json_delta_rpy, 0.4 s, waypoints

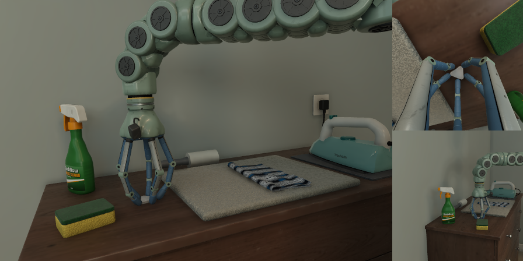R 534 399 12, 0 0 -100, 97 26 0, 34, tips 0 -22 192, 24 -8 192, 14 19 191, -14 19 191, -24 -8 192. Camera -73 522 241, 92 -38 -13, -39 -92 -4

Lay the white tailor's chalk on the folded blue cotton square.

{"arm": {"position": {"x": -0.2, "y": 0.2, "z": -2.0}, "grip": 0.08, "thumb": {"thumb_x": 0.0, "thumb_y": 3.0, "thumb_z": -2.0}, "index": {"index_x": -7.0, "index_y": 2.0, "index_z": -3.0}, "middle": {"middle_x": -3.0, "middle_y": -4.0, "middle_z": -2.0}, "ring": {"ring_x": 3.0, "ring_y": -4.0, "ring_z": -2.0}, "little": {"little_x": 8.0, "little_y": 2.0, "little_z": -3.0}}}
